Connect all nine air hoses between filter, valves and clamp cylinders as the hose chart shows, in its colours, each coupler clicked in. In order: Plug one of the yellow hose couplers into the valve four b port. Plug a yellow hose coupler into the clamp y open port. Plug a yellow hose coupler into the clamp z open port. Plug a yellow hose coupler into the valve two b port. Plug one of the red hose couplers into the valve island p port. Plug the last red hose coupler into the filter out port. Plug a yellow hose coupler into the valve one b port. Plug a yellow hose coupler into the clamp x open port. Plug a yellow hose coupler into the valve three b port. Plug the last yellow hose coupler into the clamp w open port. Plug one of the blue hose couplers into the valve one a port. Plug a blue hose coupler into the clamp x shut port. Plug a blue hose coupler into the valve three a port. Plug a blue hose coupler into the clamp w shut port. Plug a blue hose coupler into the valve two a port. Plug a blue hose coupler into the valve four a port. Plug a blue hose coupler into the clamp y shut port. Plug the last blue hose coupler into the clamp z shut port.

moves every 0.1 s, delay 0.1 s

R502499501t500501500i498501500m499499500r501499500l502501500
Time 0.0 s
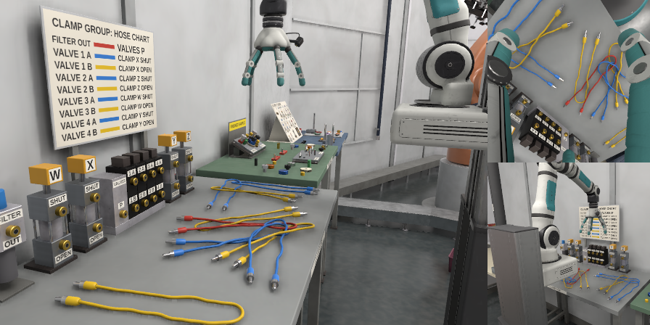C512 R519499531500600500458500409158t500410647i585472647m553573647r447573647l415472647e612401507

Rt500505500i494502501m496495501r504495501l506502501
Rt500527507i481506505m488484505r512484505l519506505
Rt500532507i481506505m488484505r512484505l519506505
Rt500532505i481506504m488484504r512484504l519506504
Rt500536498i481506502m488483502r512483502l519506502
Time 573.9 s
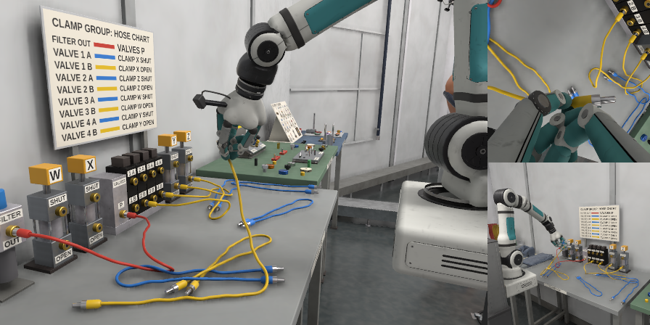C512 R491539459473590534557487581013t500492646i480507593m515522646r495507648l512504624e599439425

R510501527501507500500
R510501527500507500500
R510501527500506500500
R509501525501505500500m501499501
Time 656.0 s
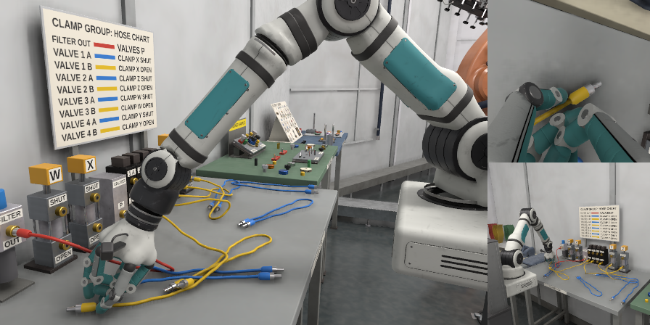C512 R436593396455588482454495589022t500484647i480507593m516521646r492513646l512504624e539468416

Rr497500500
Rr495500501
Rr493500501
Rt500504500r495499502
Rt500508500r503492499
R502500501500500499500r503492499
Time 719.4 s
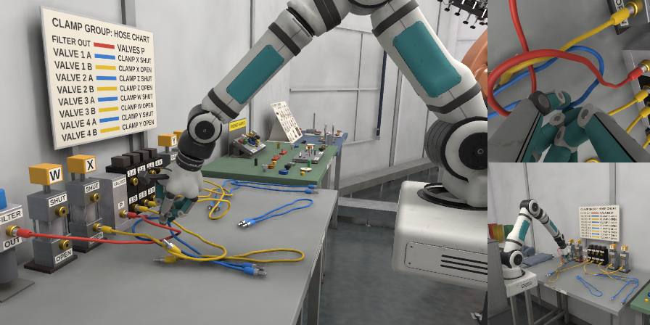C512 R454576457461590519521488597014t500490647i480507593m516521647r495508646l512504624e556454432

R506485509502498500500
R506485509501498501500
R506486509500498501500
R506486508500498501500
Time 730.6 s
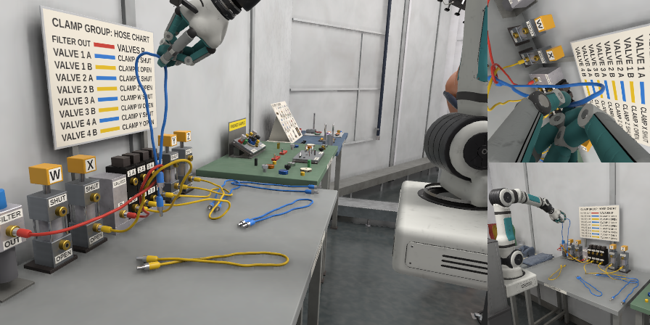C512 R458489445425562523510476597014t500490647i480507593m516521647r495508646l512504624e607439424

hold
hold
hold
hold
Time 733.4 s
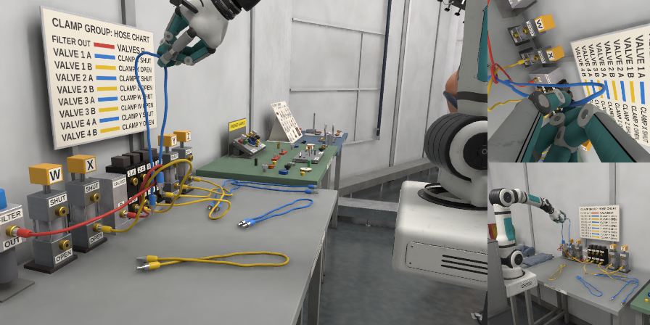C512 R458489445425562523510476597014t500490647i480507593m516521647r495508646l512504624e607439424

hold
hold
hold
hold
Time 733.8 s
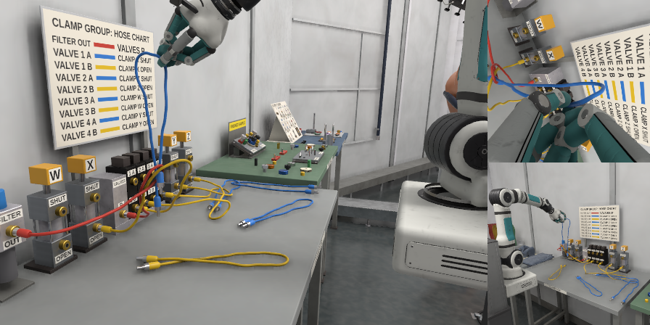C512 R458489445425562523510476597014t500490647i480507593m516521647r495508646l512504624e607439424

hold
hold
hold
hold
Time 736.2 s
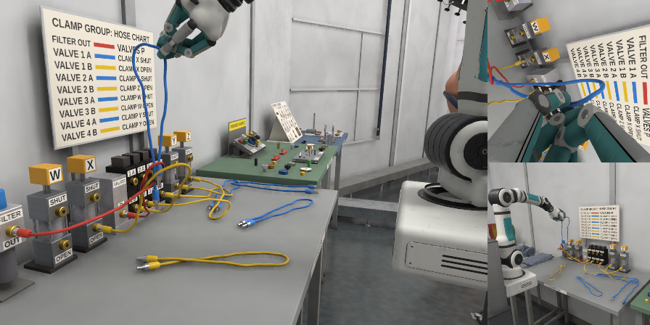C512 R459484445423560524511476596014t500490647i480507593m516521647r495508646l512504624e608439424

R503490499
R503490499500500502500
R502490499
R502490500500500501500
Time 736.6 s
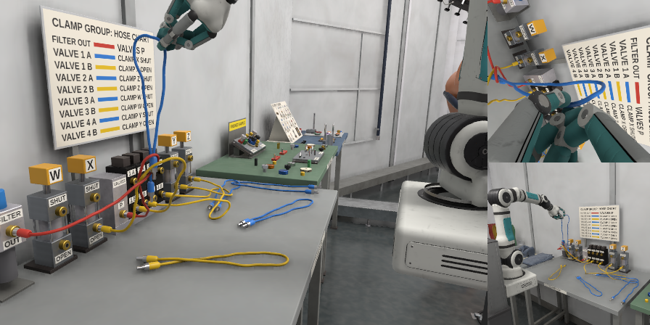C512 R459480444422558524511475596014t500490647i480507593m516521647r495508646l512504624e609439424

R502492500
R502494500501500501500
hold
hold
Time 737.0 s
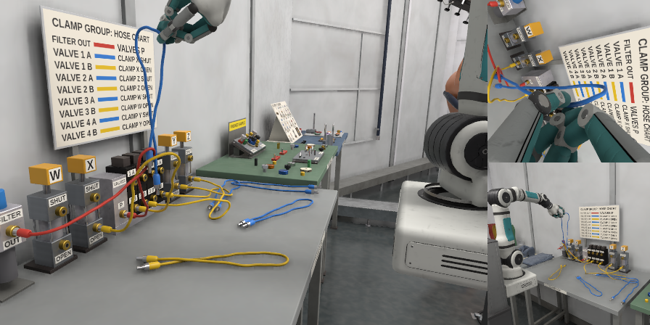C512 R459477443422557525511474596014t500490647i480507593m516521647r495508646l512504624e610439424

hold
hold
hold
hold
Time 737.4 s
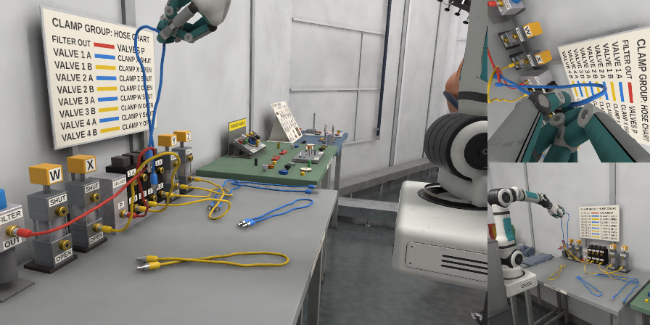C512 R459477443422557525511474596014t500490647i480507593m516521647r495508646l512504624e610439424

hold
hold
hold
hold
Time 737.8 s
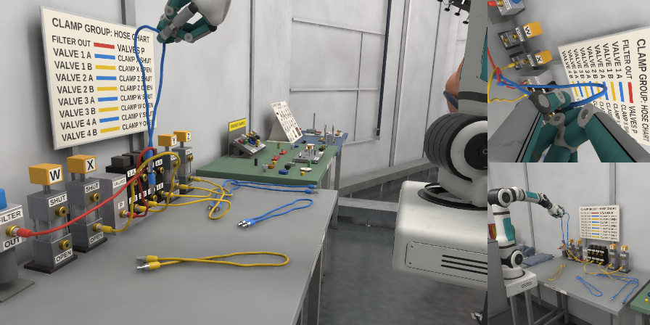C512 R459477444422557525511474596014t500490647i480507593m516521647r495508646l512504624e610439424

hold
hold
hold
hold
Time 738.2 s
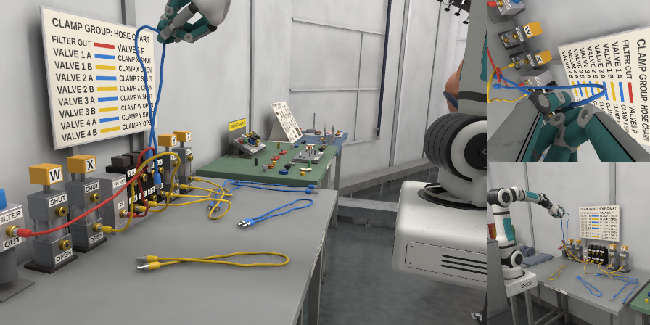C512 R459477444422557525511474596014t500490647i480507593m516521647r495508646l512504624e610439424

hold
hold
hold
hold
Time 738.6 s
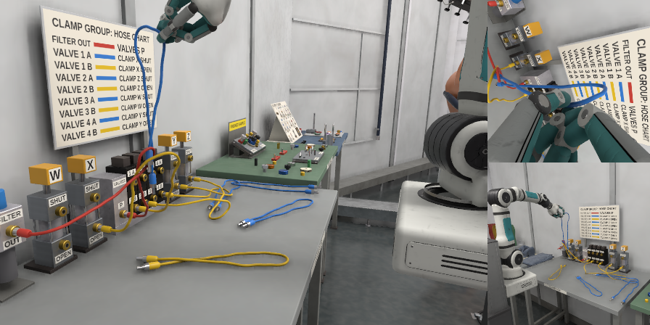C512 R459477444422557525511474596014t500490647i480507593m516521647r495508646l512504624e610439424

hold
hold
hold
hold
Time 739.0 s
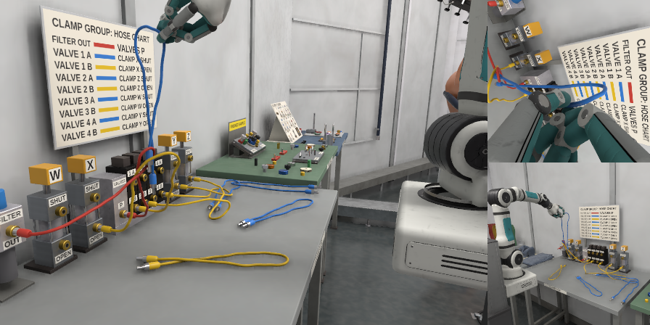C512 R459477444422557525511474596014t500490647i480507593m516521647r495508646l512504624e610439424

hold
hold
hold
hold
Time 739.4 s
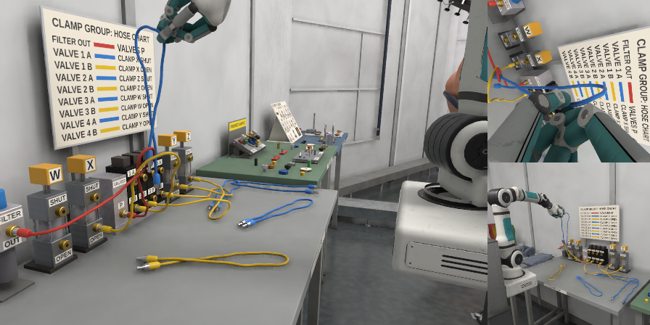C512 R459477444422557525511474596014t500490647i480507593m516521647r495508646l512504624e610439424

hold
hold
hold
hold
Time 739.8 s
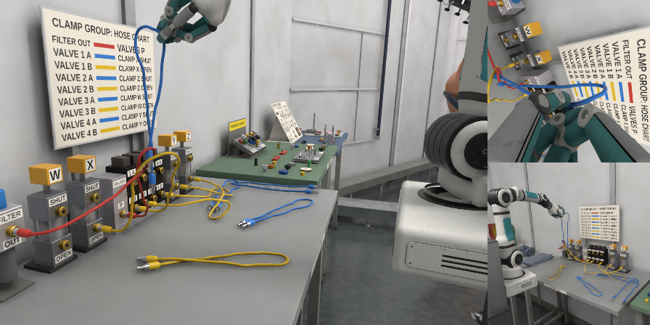C512 R459477444422557525511474596014t500490647i480507593m516521647r495508646l512504624e610439424

hold
hold
hold
hold
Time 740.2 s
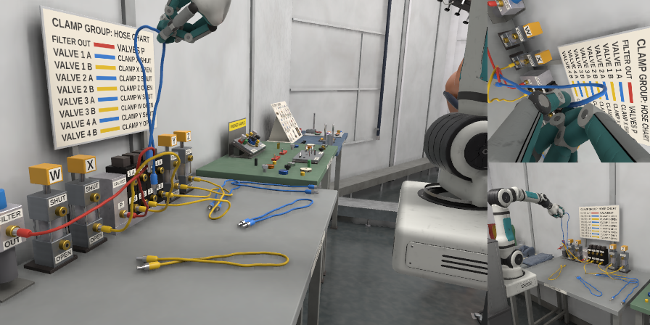C512 R459477444422557525511474596014t500490647i480507593m516521647r495508646l512504624e610439424

hold
R502498503
R501497504
R500495506
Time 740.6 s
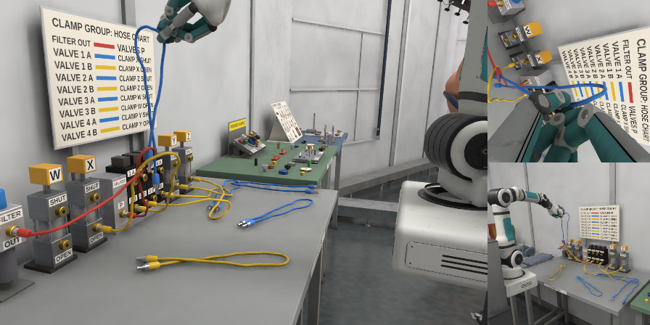C512 R459477444422557525511474596014t500490648i480507593m516521647r495508646l512504624e610439424

R500494508
R500494508500501501500
R500494507
R500493508
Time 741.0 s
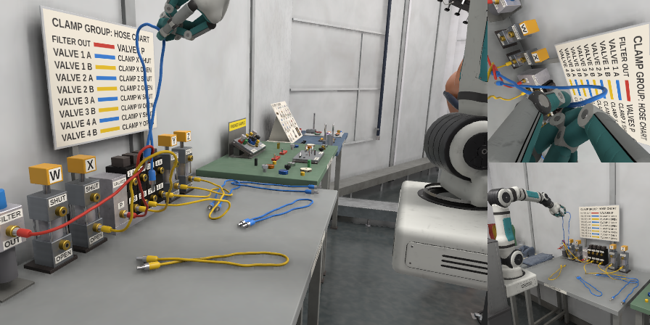C512 R458476447422557525512474596014t500490648i480507593m516521647r495508646l512504624e609439424

R500493508500501501500
R499494508
R499493507
R500493508500501500500
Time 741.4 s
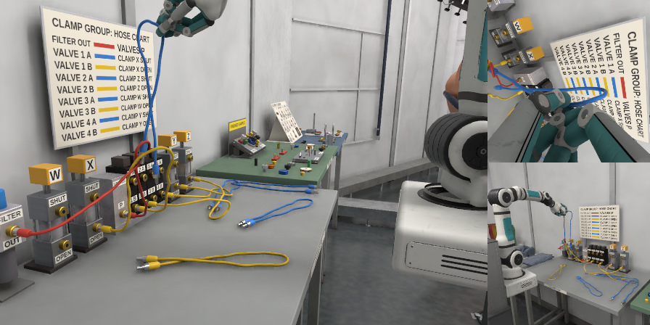C512 R457473450421556526513475596014t500490648i480507593m516521647r495508646l512504624e608439424

R501494508
R501495506
R501495504500501501500
hold
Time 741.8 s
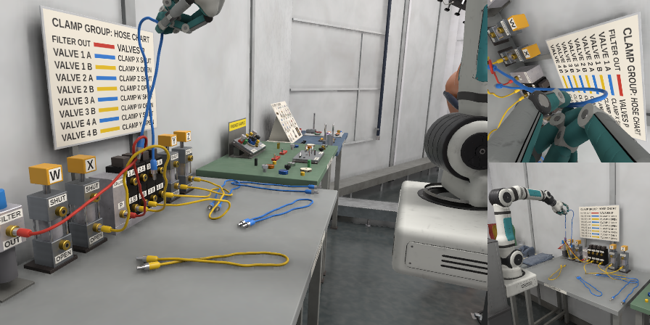C512 R456471453422556527514475596014t500490648i480507593m516521647r494508646l512504624e607439424

R502498501
hold
hold
hold
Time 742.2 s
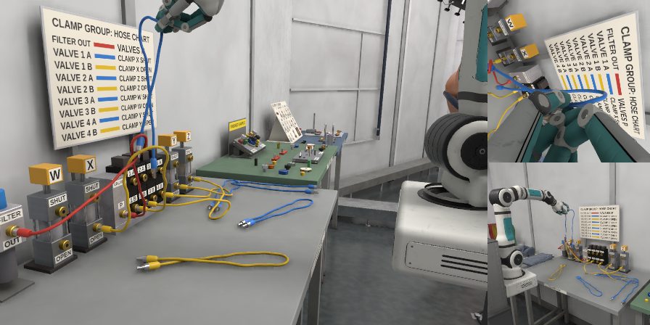C512 R456471453422556527515475596014t500490648i480507593m516521647r494508646l512504624e607439424

hold
hold
hold
hold
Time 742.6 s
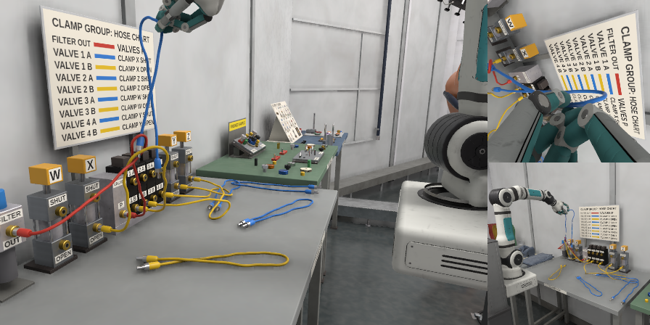C512 R456471453422556527515475596014t500490648i480507593m516521647r494508646l512504624e607439424

hold
hold
hold
hold
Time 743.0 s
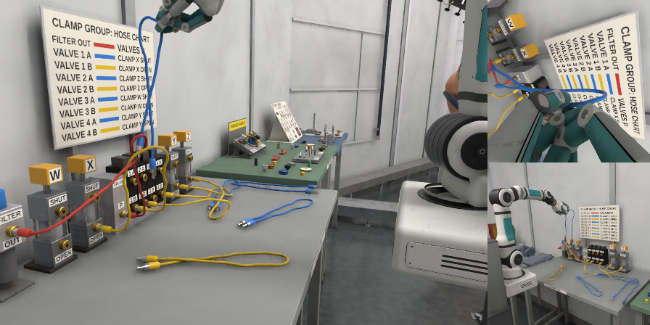C512 R456471453422556527515475596014t500490648i480507593m516521647r494508646l512504624e607439424

hold
hold
hold
hold
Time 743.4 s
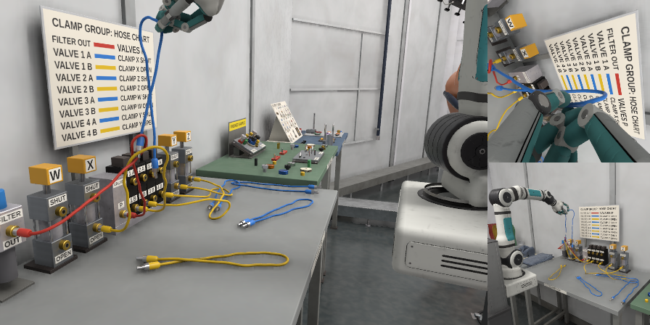C512 R456471453422556527515475596014t500490648i480507593m516521647r494508646l512504624e607439424

hold
hold
hold
hold
